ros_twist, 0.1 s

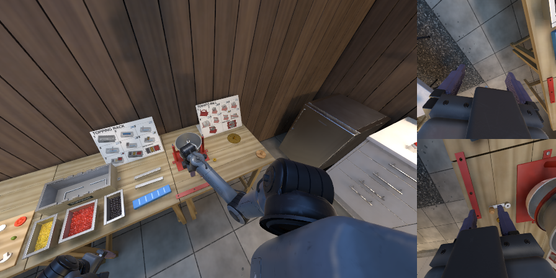R 408 -468 957, 0 0 -100, 64 -77 0, 49. L 569 59 1015, 0 0 -100, 0 -100 0, 94. Base. Head -74 48. Camera 182 -76 1748, 19 -64 -74, -96 -28 0

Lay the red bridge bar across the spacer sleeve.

right_twist: {linear: {x: -0.048, y: 0.109, z: -0.162}, angular: {x: 0.00, y: 0.00, z: 0.00}}
right_gripper: {position: 0.049}
left_twist: {linear: {x: 0.000, y: 0.000, z: 0.000}, angular: {x: 0.00, y: 0.00, z: 0.00}}
left_gripper: {position: 0.094}
cmd_vel: {linear: {x: 0.000, y: 0.000}, angular: {z: 0.00}}
head: {pan: 0.00, tilt: 0.00}
